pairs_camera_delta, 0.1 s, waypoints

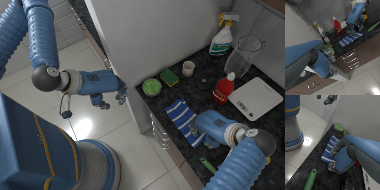R 275 193 819, 12 51 85, -51 -70 49, 35, tips 26 45 198, 42 105 200, 11 105 200, -19 64 107. L -133 32 803, 9 48 87, -85 49 -18, 36, tips 26 -43 198, 42 -105 200, 11 -106 199, -18 -65 107. Camera 865, -10 -48 -87

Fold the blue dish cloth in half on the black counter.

R: position x=-47 y=-73 z=+22 rotation rx=+0.1 ry=-0.1 rz=+0.1 grip=-1 thumb thumb_x=+0 thumb_y=+0 thumb_z=+0 index index_x=+0 index_y=-2 index_z=-1 middle middle_x=+0 middle_y=+0 middle_z=-1 ring ring_x=+0 ring_y=+0 ring_z=-1 | L: position x=+0 y=+0 z=+0 rotation rx=+0.1 ry=+0.1 rz=+0.1 grip=-1 thumb thumb_x=+0 thumb_y=+0 thumb_z=+0 middle middle_x=+0 middle_y=+0 middle_z=+1 ring ring_x=+0 ring_y=+0 ring_z=+0
